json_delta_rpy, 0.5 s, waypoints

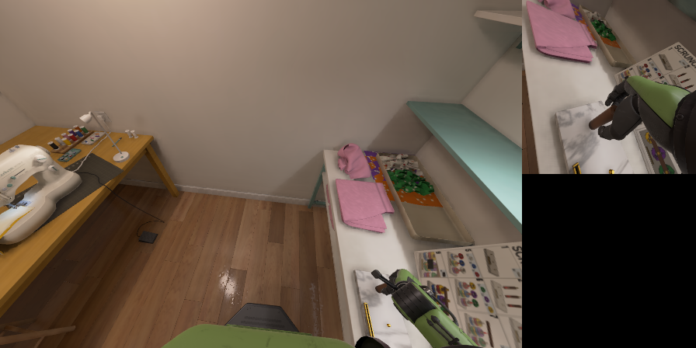R 285 -431 863, -1 -1 -100, 61 -79 0, 45, tips 15 17 124, 23 77 125, 6 78 125, -10 40 64. Base. Head 5 48. Camera 129 6 1576, 67 6 -74, 9 -100 0

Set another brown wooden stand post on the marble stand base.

{"arm": {"position": {"x": -0.1, "y": -0.3, "z": 12.8}, "thumb": {"thumb_x": -0.1, "thumb_y": -0.6, "thumb_z": 0.0}, "index": {"index_x": 0.7, "index_y": -0.2, "index_z": 0.5}, "middle": {"middle_x": 0.0, "middle_y": -0.7, "middle_z": 0.2}, "ring": {"ring_x": 0.0, "ring_y": 0.0, "ring_z": 2.0}}, "base": {"forward": 0.1, "left": 0.0, "turn_left": 0.0}, "head": {"pan": 0.0, "tilt": 0.2}}
